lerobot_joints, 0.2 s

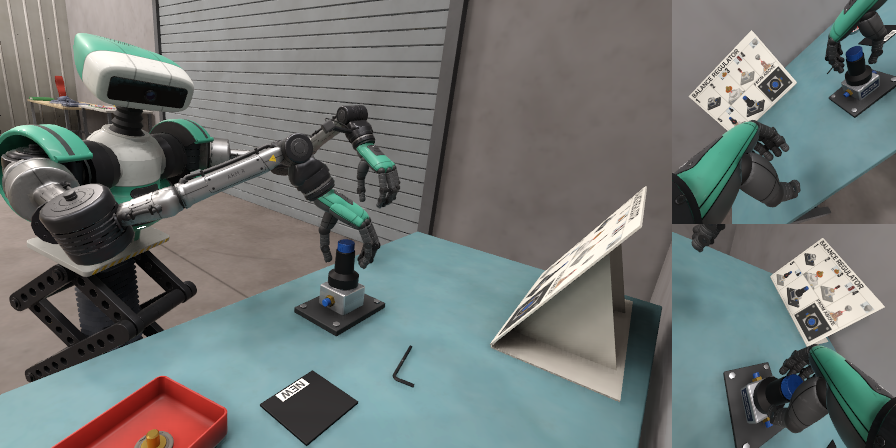R joints 98 30 -64 79 63 -78 25, 675 -94 113, 0 -1 -100, 94 34 0, 48, tips 15 15 124, 21 78 125, 4 79 125, -13 79 122, -27 81 109. L joints 98 39 -55 79 73 -82 7, 660 175 163, 0 0 -100, -88 47 0, 45, tips 15 -17 125, 21 -76 126, 4 -76 125, -12 -76 122, -28 -79 109. Torso joints 155. Camera 849 -761 399, -27 91 -31, 95 31 7
{"right_j1.pos": 97.7, "right_j2.pos": 29.7, "right_j3.pos": -63.9, "right_j4.pos": 79.0, "right_j5.pos": 63.4, "right_j6.pos": -77.8, "right_j7.pos": 24.9, "right_grip.pos": 50, "right_thumb_x.pos": 15.2, "right_thumb_y.pos": 15.4, "right_thumb_z.pos": 123.8, "right_index_x.pos": 21.2, "right_index_y.pos": 78.3, "right_index_z.pos": 125.3, "right_middle_x.pos": 4.1, "right_middle_y.pos": 78.7, "right_middle_z.pos": 125.1, "right_ring_x.pos": -12.7, "right_ring_y.pos": 78.8, "right_ring_z.pos": 121.6, "right_little_x.pos": -27.3, "right_little_y.pos": 80.8, "right_little_z.pos": 108.8, "left_j1.pos": 98.2, "left_j2.pos": 38.5, "left_j3.pos": -55.4, "left_j4.pos": 79.0, "left_j5.pos": 73.4, "left_j6.pos": -82.4, "left_j7.pos": 7.2, "left_grip.pos": 46, "left_thumb_x.pos": 15.2, "left_thumb_y.pos": -16.7, "left_thumb_z.pos": 124.5, "left_index_x.pos": 21.3, "left_index_y.pos": -76.2, "left_index_z.pos": 125.6, "left_middle_x.pos": 4.2, "left_middle_y.pos": -76.3, "left_middle_z.pos": 125.2, "left_ring_x.pos": -12.5, "left_ring_y.pos": -76.4, "left_ring_z.pos": 121.8, "left_little_x.pos": -27.7, "left_little_y.pos": -79.2, "left_little_z.pos": 108.7, "t1.pos": 154.7}

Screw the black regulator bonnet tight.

{"right_j1.pos": 96.8, "right_j2.pos": 29.9, "right_j3.pos": -61.9, "right_j4.pos": 76.5, "right_j5.pos": 68.9, "right_j6.pos": -76.2, "right_j7.pos": 13.4, "right_grip.pos": 50, "right_thumb_x.pos": 15.2, "right_thumb_y.pos": 15.5, "right_thumb_z.pos": 123.9, "right_index_x.pos": 21.2, "right_index_y.pos": 79.0, "right_index_z.pos": 125.2, "right_middle_x.pos": 4.2, "right_middle_y.pos": 78.9, "right_middle_z.pos": 125.1, "right_ring_x.pos": -12.6, "right_ring_y.pos": 79.3, "right_ring_z.pos": 121.6, "right_little_x.pos": -28.1, "right_little_y.pos": 81.5, "right_little_z.pos": 109.6, "left_j1.pos": 98.2, "left_j2.pos": 38.5, "left_j3.pos": -55.4, "left_j4.pos": 79.0, "left_j5.pos": 73.4, "left_j6.pos": -82.4, "left_j7.pos": 7.1, "left_grip.pos": 47, "left_thumb_x.pos": 15.4, "left_thumb_y.pos": -16.8, "left_thumb_z.pos": 124.5, "left_index_x.pos": 21.3, "left_index_y.pos": -76.2, "left_index_z.pos": 125.5, "left_middle_x.pos": 4.2, "left_middle_y.pos": -76.3, "left_middle_z.pos": 125.2, "left_ring_x.pos": -12.5, "left_ring_y.pos": -76.5, "left_ring_z.pos": 121.8, "left_little_x.pos": -27.7, "left_little_y.pos": -79.2, "left_little_z.pos": 108.7, "t1.pos": 154.7}
